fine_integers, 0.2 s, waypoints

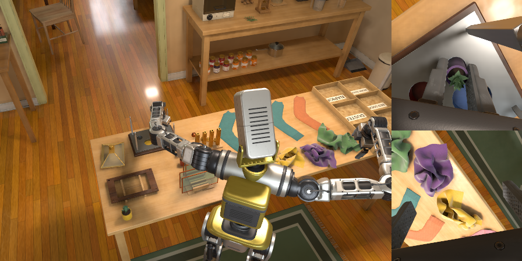R 445 -429 319, 28 8 -96, -92 -24 -29, 110. L 468 606 54, 20 -2 -98, -10 -100 0, 23. Base. Camera -851 -37 1449, 68 22 -69, 34 -94 3
44528,-42859,31906,-22893,17635,-2536,11000,46815,60572,5383,31154,-1538,3196,2348,0,0,0

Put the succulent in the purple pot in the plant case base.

44535,-42867,31899,-22892,17636,-2534,11000,46809,60575,5047,31157,-1528,3206,23,-1,-1,1
